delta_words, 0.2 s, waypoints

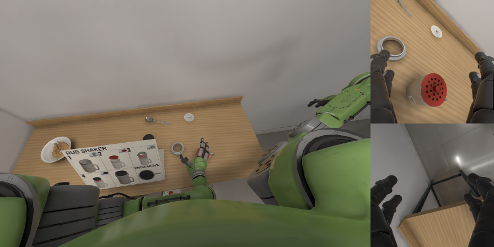R 706 577 382, 16 98 13, -23 16 -96, 109, tips 18 -63 147, 18 62 147, -18 62 147, -18 -62 147. L 43 648 208, -8 52 85, 74 -54 40, 126, tips 19 74 147, 18 -74 147, -18 -74 147, -18 74 147. Base. Head -8 60. Camera 817, 0 87 50, 100 0 0

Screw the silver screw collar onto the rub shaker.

R left 37 down 14 away 20 tipnear 1 ccw 7 tipleft 1 open 1t500500500i500501500m500501500r500499500 L left 1 down 1 near 1 tipaway 5 cw 7 tipleft 4t500500500i500500500m500501500r500500500 B500500500
